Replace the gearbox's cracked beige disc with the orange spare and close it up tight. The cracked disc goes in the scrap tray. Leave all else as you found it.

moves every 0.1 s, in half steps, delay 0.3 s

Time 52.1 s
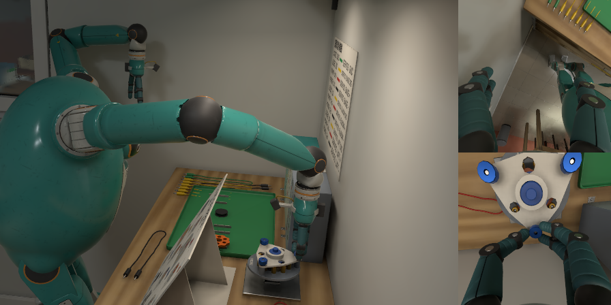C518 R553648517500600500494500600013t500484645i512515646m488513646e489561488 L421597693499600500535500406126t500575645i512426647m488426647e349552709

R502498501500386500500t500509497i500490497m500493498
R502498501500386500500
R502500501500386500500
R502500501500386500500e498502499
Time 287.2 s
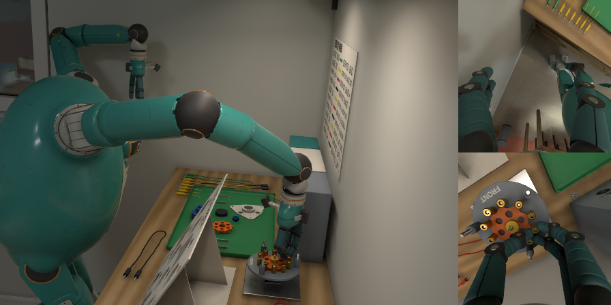C518 R546653525501600510554491583001t500490645i512511647m488504645e488557488 L422597693499600500534500406126t500575645i512426647m488426647e350550709

Rt500499500i500501500m500501500
Rt500498500i500502500m500503500
Rt500496500i500503500m500504500
R500500500t500495500i500504500m500505500
hold
Rt500496500i500501499
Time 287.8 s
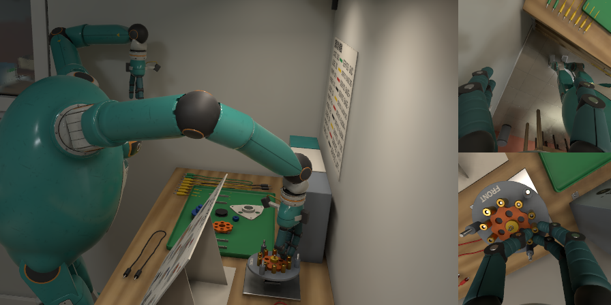C518 R546653525501600510554491583004t500488645i512513647m488505645e488557488 L422597693499600500534500406126t500575645i512426647m488426647e350551709

Rt500497500
hold
hold
hold
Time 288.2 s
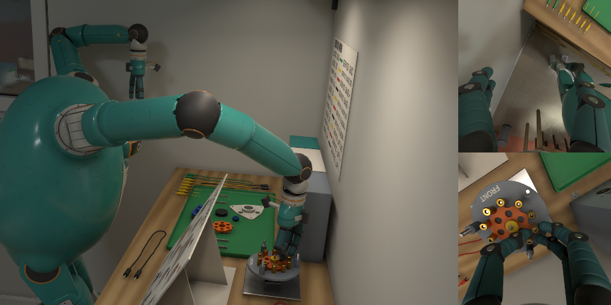C518 R546653525501600510554491583011t500484645i512516647m488509645e488557488 L422597693499600500534500406126t500575645i512426647m488426647e350550709

R500498500
R500496500
R500490500t500501500m500501500
R500480500m500504501
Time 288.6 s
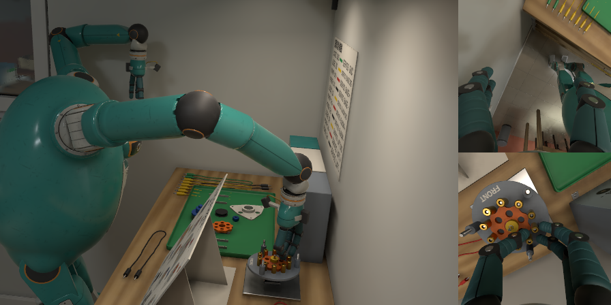C518 R546653525501600510554491583012t500483645i512515646m488509645e488557487 L422597693499600500534500406126t500575645i512426647m488426647e350550709

R500472500m500505501
R500480500m500505502
R500492500
Rm500502501
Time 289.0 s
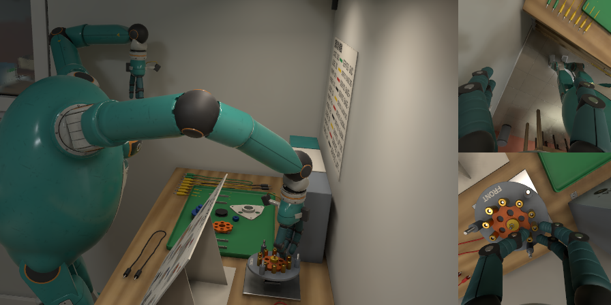C518 R546649525501600510554491583013t500483645i512515646m488511645e487556487 L422597693499600500534500406126t500575645i512426647m488426647e350550709

hold
R500498500t500495501i500505501m500505500
R496484501t500487501i500513501m500514500
R490470502498496500500t500486500i500514500m500514500
R477474516498488499500i500511500
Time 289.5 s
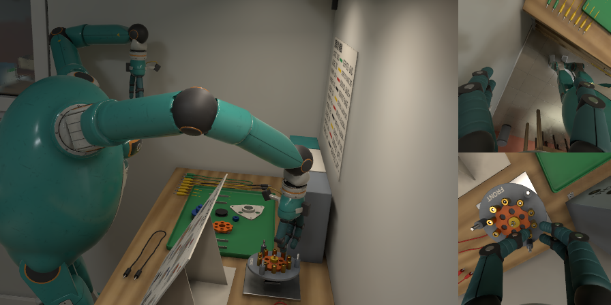C518 R546648525501600510554491583014t500484645i512515646m488515647e486555486 L422597693499600500534500406126t500575645i512426647m488426647e350550709

R459484535495480497500t500495500
R445494561493468496500
R436498585491456496500
R434502602491450496500
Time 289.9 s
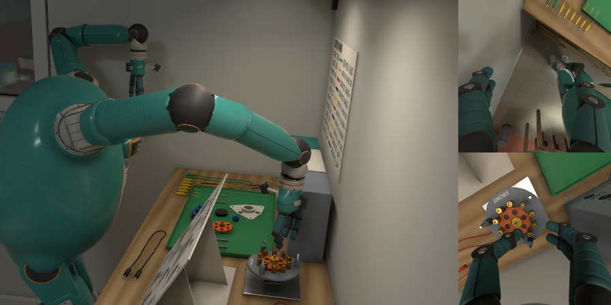C518 R542643527501600509549492587041t500470645i512529647m488529647e484552485 L422597693499600500534500406126t500575645i512426647m488426647e350550709

R436506608491450496500e530476565
R436512610489448497500
R439518612489448498500
R440528611488448501500
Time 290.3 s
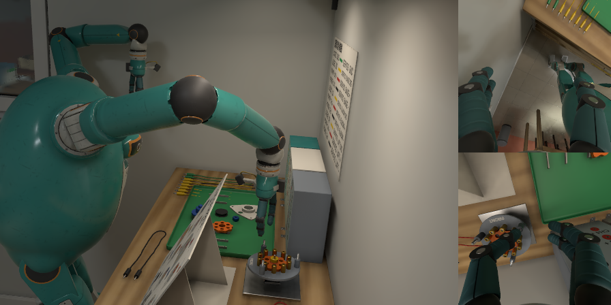C518 R528642546503600503518497598044t500469646i512530647m488530647e488548493 L422597693499600500534500406126t500575645i512426647m488426647e350550709

R444534608488448501500
R454546591490452500500
R466554570492460502500e523524593
R478550544494470501500
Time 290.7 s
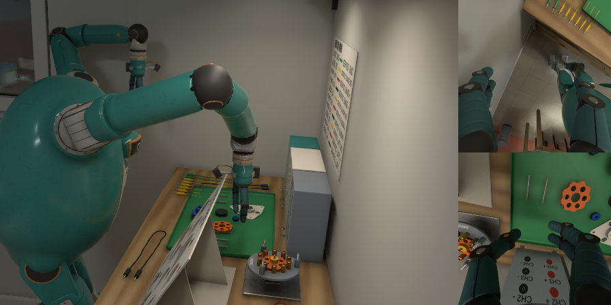C518 R515647570504600495478506597044t500469646i512530647m488530647e496547516 L422597693499600500534500406126t500575645i512426647m488426647e350550709

R491540521496478501500
R498522507
hold
hold
